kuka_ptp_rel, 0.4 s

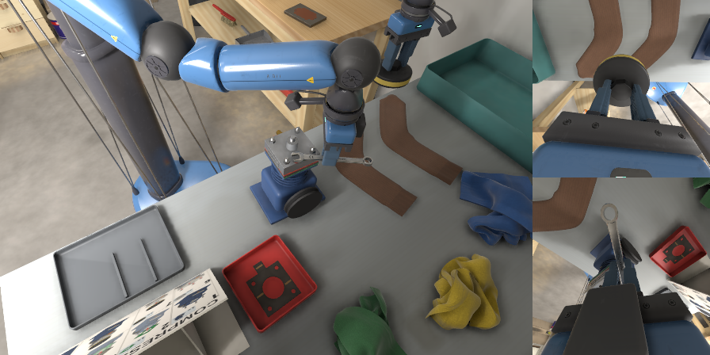R joints -15 47 56 0 -103 -11, 666 -57 1083, 0 0 -100, 45 -89 0, 13. L joints 8 49 56 0 -105 135, 689 298 1107, 0 0 -100, -60 -80 0, 36. Torso joints 829. Base. Camera 760 -473 1589, -29 49 -82, 86 51 0

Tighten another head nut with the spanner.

R: PTP_REL {A1 0.36, A2 -1.56, A3 1.74, A4 -0.09, A5 0.08, A6 0.54}
R: GRIP(0.0)
L: PTP_REL {A1 -0.06, A2 0.03, A3 -0.07, A4 -0.03, A5 0.03, A6 0.05}
L: GRIP(0.0)
